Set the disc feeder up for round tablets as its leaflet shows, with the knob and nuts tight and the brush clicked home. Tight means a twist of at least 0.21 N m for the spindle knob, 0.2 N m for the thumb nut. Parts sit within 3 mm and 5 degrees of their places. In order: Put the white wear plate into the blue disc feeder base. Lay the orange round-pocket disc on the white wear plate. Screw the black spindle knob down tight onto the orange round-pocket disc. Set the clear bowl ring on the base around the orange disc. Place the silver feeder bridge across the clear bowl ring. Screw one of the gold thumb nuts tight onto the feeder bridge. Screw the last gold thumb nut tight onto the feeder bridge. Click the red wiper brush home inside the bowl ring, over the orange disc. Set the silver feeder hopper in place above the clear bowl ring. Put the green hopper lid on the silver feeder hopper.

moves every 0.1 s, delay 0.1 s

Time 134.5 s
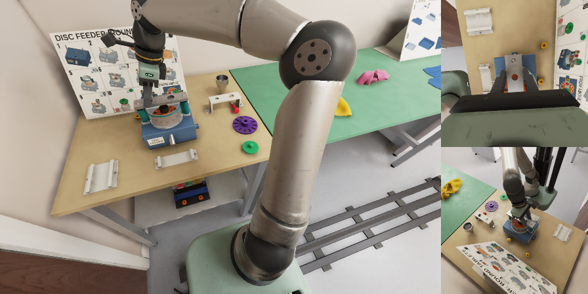C552 R445581361468594489470501595036e537528315

R502500499
R500500501
R498501502
R499501502
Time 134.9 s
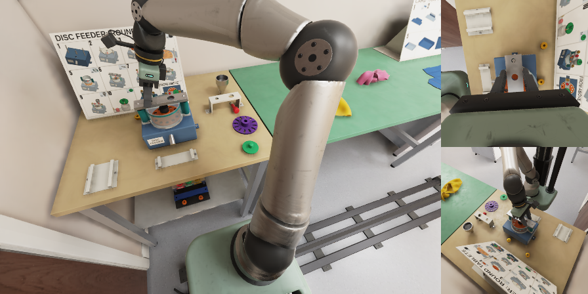C552 R445582361468594489470501595036e537528315

R501501502
R501502501
R500503500
R499502499
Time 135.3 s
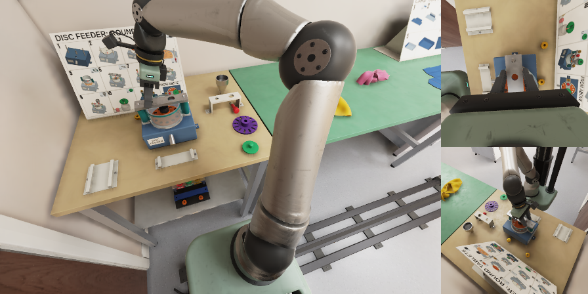C552 R445583361467594489470501595036e538528315

hold
hold
hold
R500501500e502502504
R500502500
